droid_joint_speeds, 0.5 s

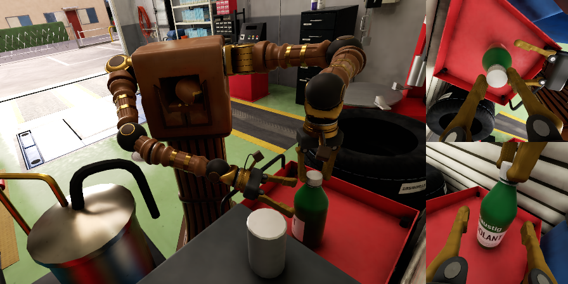R joints 63 -12 85 59 57 3 9, 471 322 923, 26 93 -26, 96 -27 0, 100. L joints 100 62 80 95 -86 -88 -144, 483 371 1006, 0 0 -100, 6 -100 0, 39. Torso joints 430. Camera 955 197 1395, -85 -11 -51, -6 99 -12

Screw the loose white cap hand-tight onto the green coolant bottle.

[-0.12, 0.12, 0.19, 0.21, -0.15, 0.15, -0.06, 0.00, 0.07, -0.01, 0.01, -0.01, 0.04, -0.07, 0.00, 0.40, 0.000]
